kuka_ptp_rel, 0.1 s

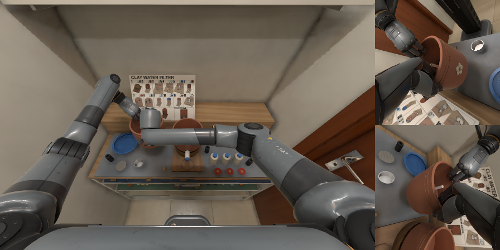R joints 63 12 -78 88 30 -74 38, 533 162 266, 16 -32 -93, 67 73 -13, 1, tips 17 38 123, 24 56 124, 6 57 124, -14 62 120. L joints 44 37 -15 61 78 -99 -122, 644 296 264, 35 -11 -93, 60 79 13, 1, tips 16 -40 123, 24 -57 125, 6 -57 124, -14 -42 56. Torso joints 856. Base. Head 0 50. Camera 130 1 806, 64 0 -77, 0 -100 0

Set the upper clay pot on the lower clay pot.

R: PTP_REL {A1 -0.02, A2 -0.11, A3 -0.02, A4 -0.13, A5 -0.04, A6 0.03, A7 0.00}
R: GRIP(0.0)
L: PTP_REL {A1 -0.02, A2 -0.01, A3 0.05, A4 0.01, A5 -0.03, A6 -0.03, A7 -0.02}
L: GRIP(0.0)
SET_torso({t1 9.1})
